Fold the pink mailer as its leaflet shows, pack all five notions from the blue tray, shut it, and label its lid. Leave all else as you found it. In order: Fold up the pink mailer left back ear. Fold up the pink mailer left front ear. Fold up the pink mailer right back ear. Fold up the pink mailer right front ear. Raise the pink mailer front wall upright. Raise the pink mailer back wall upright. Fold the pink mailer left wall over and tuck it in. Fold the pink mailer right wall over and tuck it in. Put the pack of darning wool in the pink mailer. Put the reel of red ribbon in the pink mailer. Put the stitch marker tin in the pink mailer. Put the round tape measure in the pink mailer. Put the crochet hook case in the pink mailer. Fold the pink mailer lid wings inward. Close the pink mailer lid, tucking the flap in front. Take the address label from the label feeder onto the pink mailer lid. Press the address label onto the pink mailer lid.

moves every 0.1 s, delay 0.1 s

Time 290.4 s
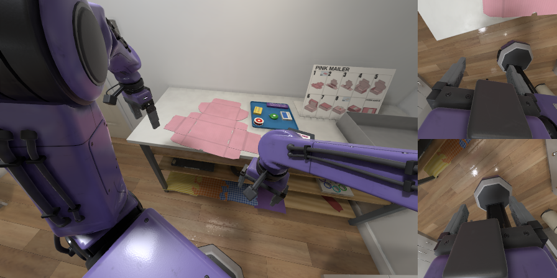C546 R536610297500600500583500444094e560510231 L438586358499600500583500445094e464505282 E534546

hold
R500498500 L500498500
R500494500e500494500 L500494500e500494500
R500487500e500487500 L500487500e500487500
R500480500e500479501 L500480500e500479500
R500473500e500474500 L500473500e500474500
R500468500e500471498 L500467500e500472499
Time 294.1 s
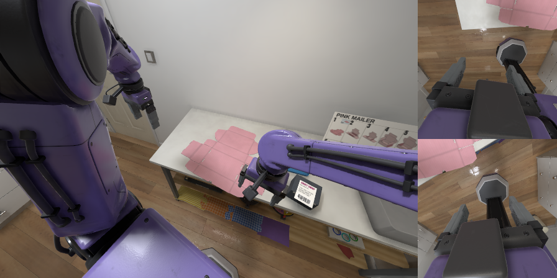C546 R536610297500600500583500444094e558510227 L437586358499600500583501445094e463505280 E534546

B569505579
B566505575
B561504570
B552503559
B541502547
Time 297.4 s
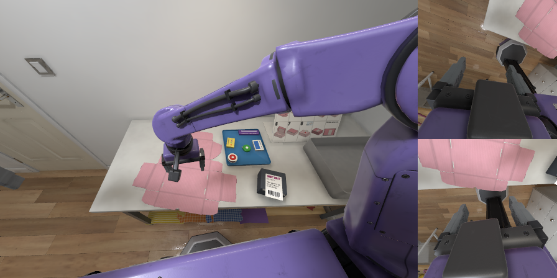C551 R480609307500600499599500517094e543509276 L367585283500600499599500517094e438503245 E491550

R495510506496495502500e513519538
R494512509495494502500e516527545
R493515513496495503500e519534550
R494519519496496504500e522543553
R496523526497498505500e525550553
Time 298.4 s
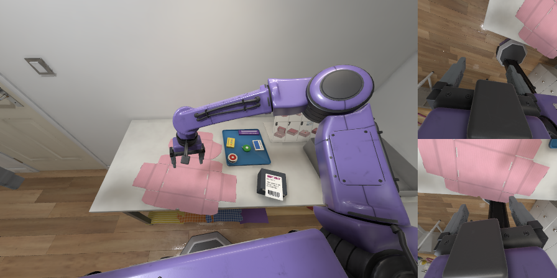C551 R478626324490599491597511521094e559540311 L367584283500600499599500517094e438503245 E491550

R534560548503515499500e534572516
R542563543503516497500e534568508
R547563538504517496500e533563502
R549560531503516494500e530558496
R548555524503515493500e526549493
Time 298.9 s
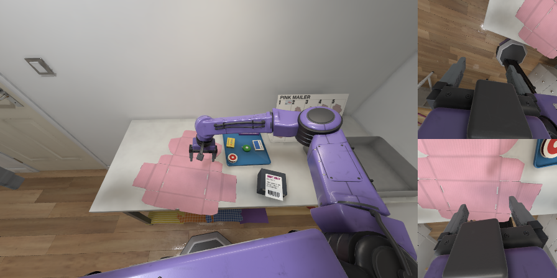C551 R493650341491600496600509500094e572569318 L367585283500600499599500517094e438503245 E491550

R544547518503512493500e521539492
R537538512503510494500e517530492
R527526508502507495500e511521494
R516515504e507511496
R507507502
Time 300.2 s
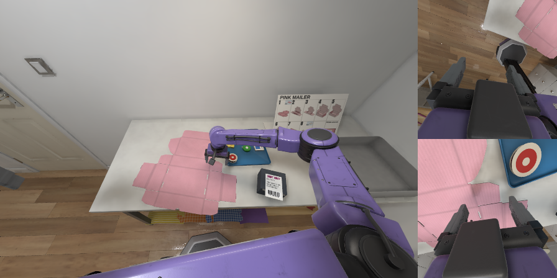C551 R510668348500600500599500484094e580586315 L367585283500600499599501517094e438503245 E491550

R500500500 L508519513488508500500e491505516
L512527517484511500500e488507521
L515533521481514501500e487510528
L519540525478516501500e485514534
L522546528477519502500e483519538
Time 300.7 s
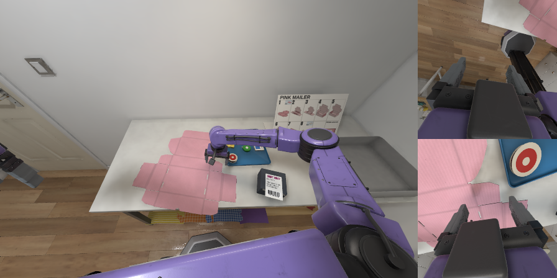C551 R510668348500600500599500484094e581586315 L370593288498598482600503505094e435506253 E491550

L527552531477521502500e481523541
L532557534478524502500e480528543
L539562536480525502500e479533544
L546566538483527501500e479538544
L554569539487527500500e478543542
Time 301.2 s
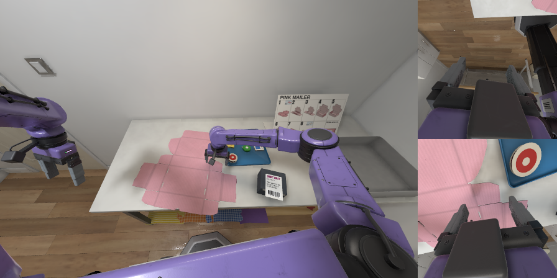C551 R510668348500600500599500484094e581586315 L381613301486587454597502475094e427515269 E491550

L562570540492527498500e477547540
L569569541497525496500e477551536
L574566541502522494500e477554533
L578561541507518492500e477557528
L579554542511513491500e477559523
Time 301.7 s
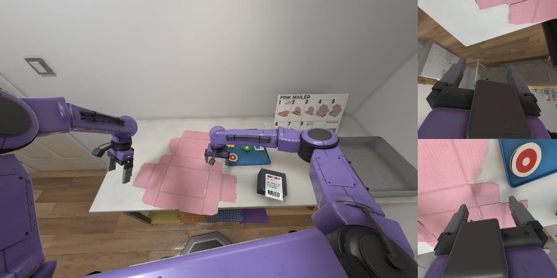C551 R510668348500600500599500484094e581586314 L405641317470582451582495443094e419534285 E491550

L577545542515507489500e478559518
L571536543517501489500e478558512
L561528544519495488500e479557508
L549521544519490489500e479556503
L535516544519485489500e479554499
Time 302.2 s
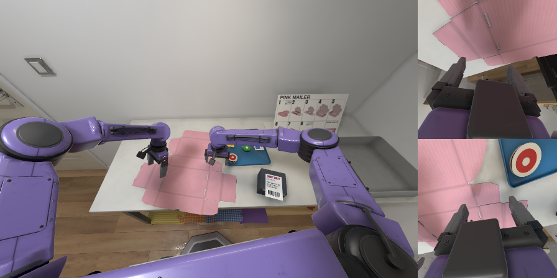C551 R510668348500600500599500484094e581586314 L435659333477592469575496434094e411558293 E491550

Re500500500 L521512543518482490500e480550495
L508509541516479492500e481544491
L496508537514478494500e484541491
L487508532512477495500e485537490
L480509527510478496500e486533489
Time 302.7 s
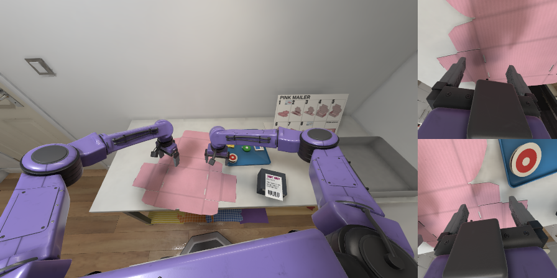C551 R510668348500600500599500484094e581586315 L444664350494599487588500453094e404578292 E491550

L477508523509479498500e488528489
L476508518507482499500e490523489
L478507513505485500500e492518490
L482505509504489500500e494513493
L488503505502493500500e496508495
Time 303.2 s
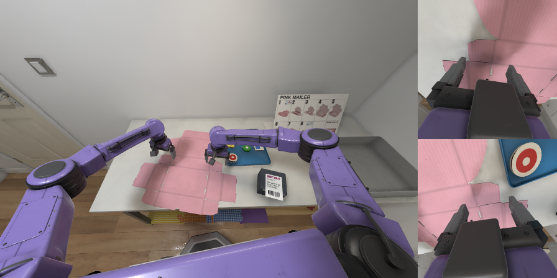C551 R510668348500600500599500484094e581586315 L436667359499600497598500479094e400589288 E491550

hold
L497501501
hold
hold
hold
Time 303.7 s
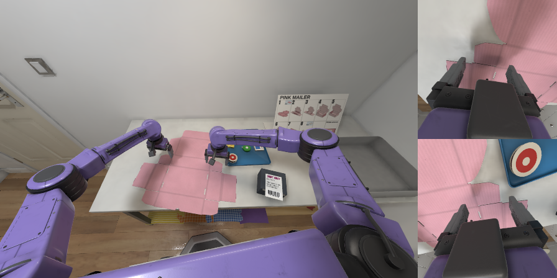C551 R510668348500600500599500484094e581586315 L432668360499600499599501485094e399591287 E491550

R499521500500500500460 L501519500501499500460
R499539500500500500460 L502536500501499499460
R499543499500500500460e491521498 L502541499500499499460
R499531500500499500481e493517498 L502529501500500499481
R500516500 L500515500
R500508499 L500508499
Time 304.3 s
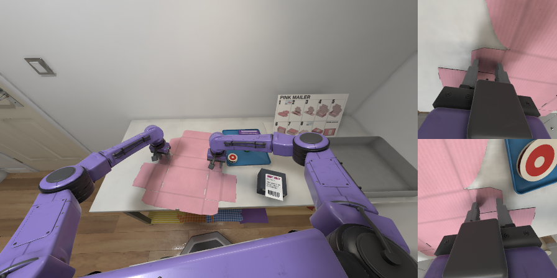C551 R509679348500600500599500484040e578591314 L433679360500600499599500486040e402595287 E491550

R501505499 L499505499
R500504499 L499505500
R500504500 L500505500
L499505500
R498505501500499500500 L497505498500499500500
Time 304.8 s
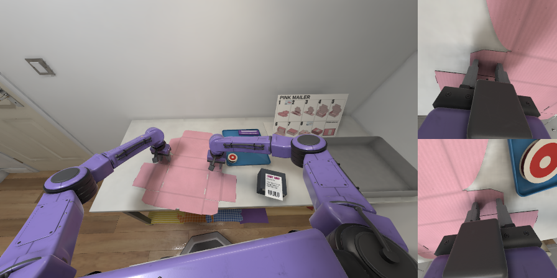C551 R509681348500600500599500485039e577592315 L433681361500600499599500486040e403596288 E491550

R495505503500497500500 L494505495500497500500e493504495
R491505507500495500500 L489505491500494500500e487503492
R486505510500492500500 L484505488499492500500e483502489
R483505512500491500500 L480505487499491500500
R482505513500490500500 L478505486499490500500
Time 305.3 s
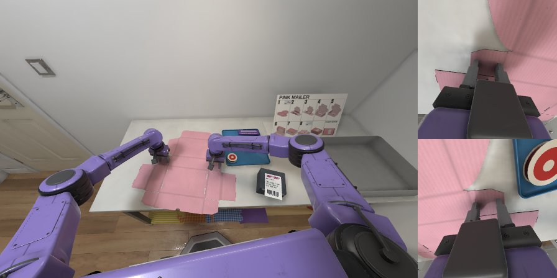C551 R507681350500600500599500489039e574593316 L430681359500600500600500491039e399597287 E491550

R482505513500490500500 L479505485499490500500
R482505512500491500500 L480505484499490500500
R483505511500492500500 L483505486499492500500
R485505509500494500500 L485505489499493500500
R490505505500496500500 L490505493
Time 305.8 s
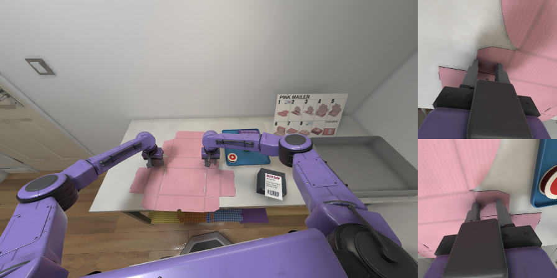C551 R501681354500600500600500502038e567594317 L423681353500600500600500504040e392595282 E491550

R494503502500497500500 L492504496
R494497499500493500500 L487496498
R492490495500488500540e500498500 L477487498500500500467e485493489
R487488491500482500540e499498500 L463483498e481493485
R485489487500479500537 L456485496500501500500e482494484
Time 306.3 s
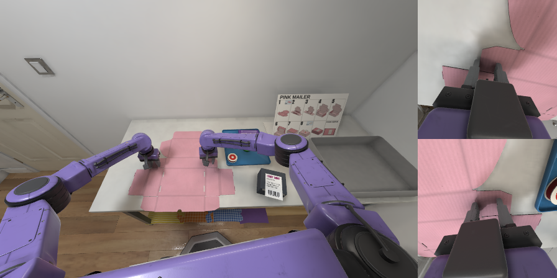C551 R498680354500600500599500511056e564594316 L419680351500600499600501507020e389593279 E491550

R485494484500476500500 L462497496500506500500
R484497485500475500500 L475508497500511500500
R484498486500475500500 L488511500500510500500
R484498486500475500500e492502500
R484498486500475500500e492504499
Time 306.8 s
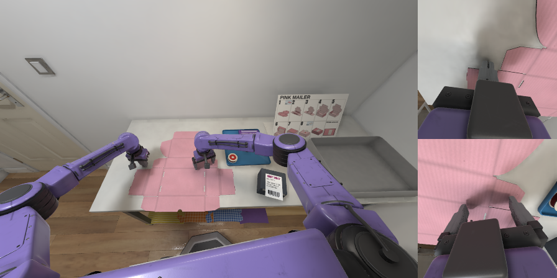C551 R492677349500600500591500541093e563593316 L406679350500600499600500499002e385593274 E491550

R484498485500475500500
R484498485500476500500
R485499484500476500500
R485499484500475500500
R485499485500475500500e491504499
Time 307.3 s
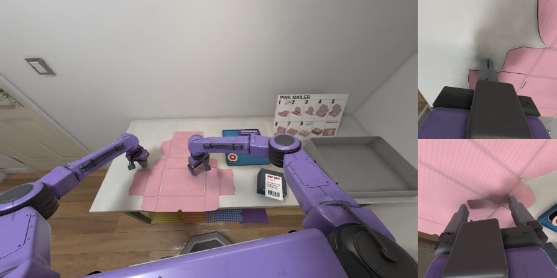C551 R485677344500600500572500569093e559594316 L406679350500600500600500497002e385593275 E491550

R484499486500475500500e491505498
R484499485500475500500e490506498
R484499485500476500500e490505498
R484499486500476500500
R484498486500476500500
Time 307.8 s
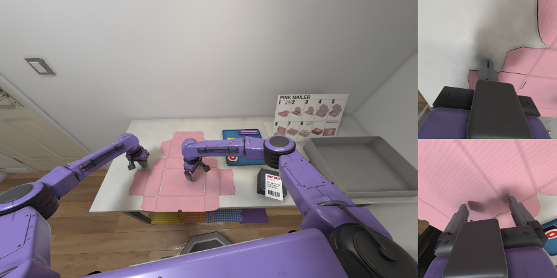C551 R479676338500600500544500590093e555596316 L406679350500600499600500497002e385593275 E491550

R484498486500475500500
R484498485500475500500
R484500484500475500500e488504497
R486506486500478500500e489508496
R489512488500482500500
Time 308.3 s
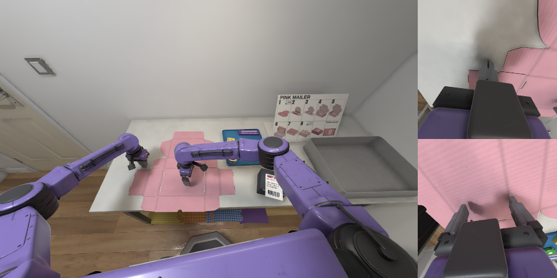C551 R472676332500600500511500599093e551596315 L406679350500600500600500497002e385593274 E491550

R493512493500489500500
hold
hold
hold
hold
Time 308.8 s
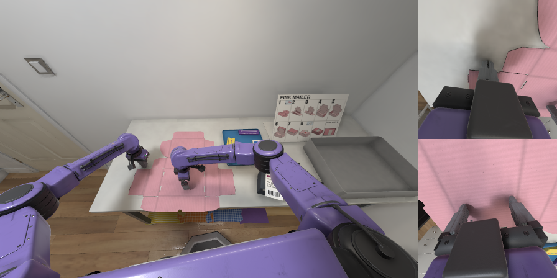C551 R469679329500600500494500600093e548599314 L406679350500600500600500497002e385593274 E491550

R506502502500503500500 L509501508500503500500
R511503504500505500500 L516502515500506500500
R511505504500505500500 L517502516500506500500
R507505503 L512502511
R503506501 L508503504
R500507499 L507506500
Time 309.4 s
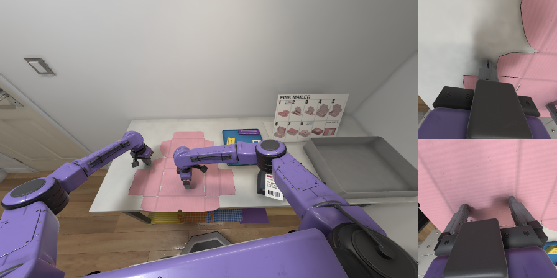C551 R472680330500600500499500600093e549599314 L410680354500600499600500492002e389594278 E491550

R499508499 L508507499
R500511499 L509507500
L509505501
R500511500 L508504501
hold
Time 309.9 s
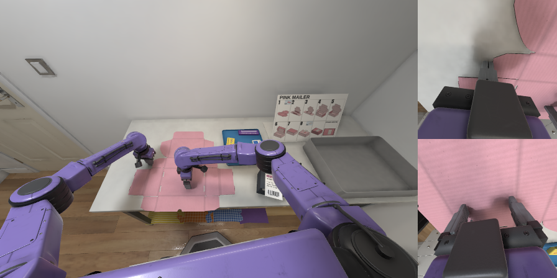C551 R472681331500600500499500600093e549599315 L412682355499600500600501492001e390595281 E491550

L507502501
hold
L506501501
hold
hold
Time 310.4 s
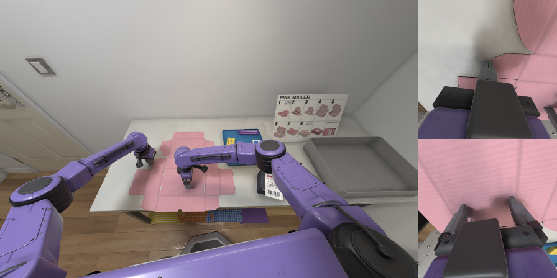C551 R472681331500600500499500600093e549599315 L413681355498600500600502493000e391595281 E491550

L505499502507501498500e489502489
L504497502515501498500
R500501502500500500500 L500501501499500500500
hold
R500501502
R500501502 L500502502
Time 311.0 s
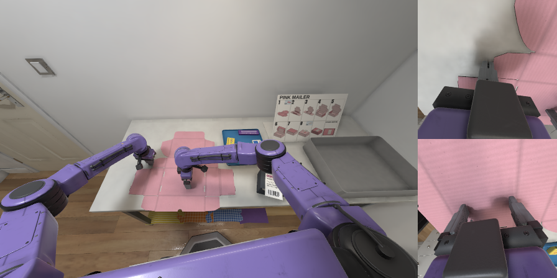C551 R472681332500600500499500600093e550599315 L413681355498600504600502493002e389595280 E491550

L499501501
L499500501
R501496510 L496498501500501499500
R504490525 L491495502500503498500
R508488543500501500500e499494502 L490494502499503498500
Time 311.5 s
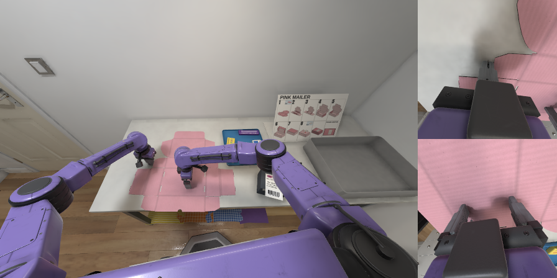C551 R472681331500600500499500600093e550599315 L413681355498600500600502492002e391595280 E491550

R511491554e497498500
R512500555e492504497
R511507550500501501500
R508510536
R505509521
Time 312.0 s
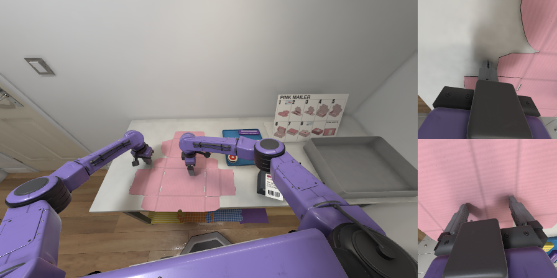C551 R476678350500600499500501600093e547598314 L410680355500600499599500490002e390594279 E491550

R501506509
R500505502
R500505500 L502502500
R500507500 L505505500
R500510499 L507507500
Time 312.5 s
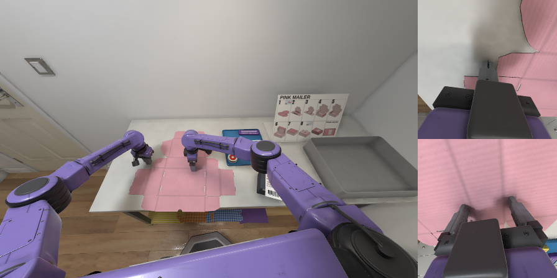C551 R477681356500600500501500600093e545599314 L410680355500600499599500490002e390594280 E491550

R500514499 L508508501
R500515499 L507506502
L505505502
L503503502
L502502502
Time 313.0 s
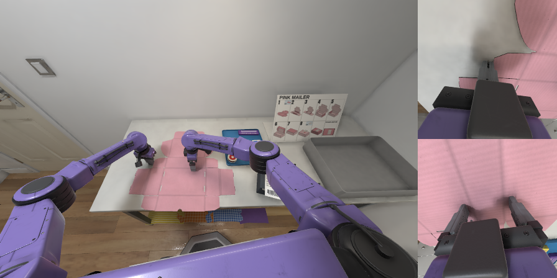C551 R477681357500600500501500600093e544599315 L413682356500600500599500490003e391595282 E491550

L502501502
L502500502
L501499502
hold
hold
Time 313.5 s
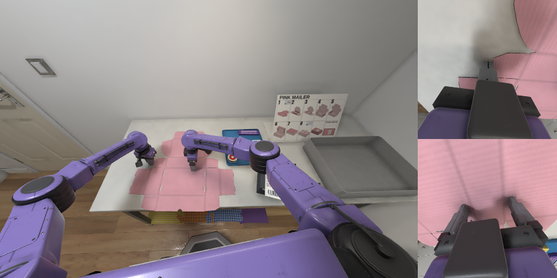C551 R477681357500600500501500600093e544599315 L413681356499600500600501490001e391595282 E491550

hold
L502501502503500500500
L503500502506500499500
L503499502510501499500
L503498502511501498500
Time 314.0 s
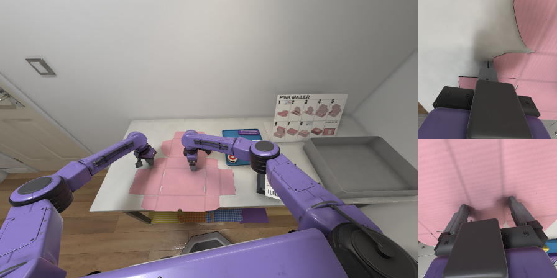C551 R477681357500600500501500600093e544599315 L413681356499600502600501490001e390594281 E491550

L503498502513501497500
L504498502513501495500
L504498502512500493500
L504498502510499491500e485503481
L504497501507496488500e487504482
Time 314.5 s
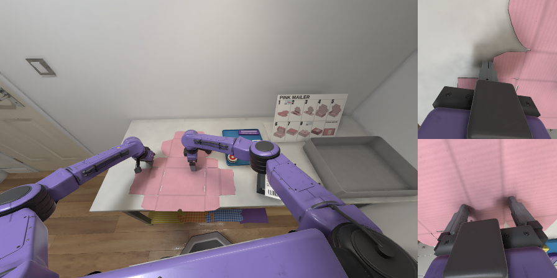C551 R477681357500600500501500600093e544599315 L413680356502598520600499490001e383593274 E491550

L505497501503492484500e490505484
L506497500500491480500
L507497500497491477500
L507497500495495475500
L507497501495499473500
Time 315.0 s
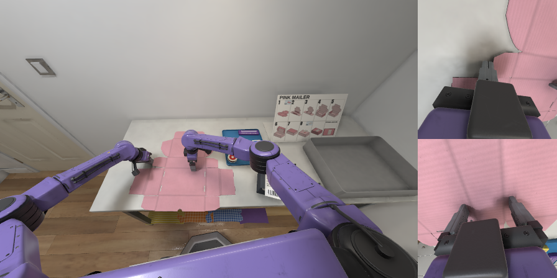C551 R477681357500600500501500600093e544599315 L415678356520594527598479499001e379595268 E491550

L509498501495504473500
L511500502495506474500
L514500502492509482500
L517498502489510491500
L519493502486510503500e520498525
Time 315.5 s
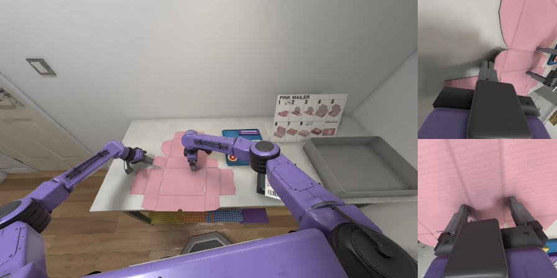C551 R477681357500600500501500600093e544599315 L417677355551584518585448500002e381599268 E491550

L521488502486507512500
L523484502489504519500
L525484502493502522500
L527487502497500522500
L528492502499500520500
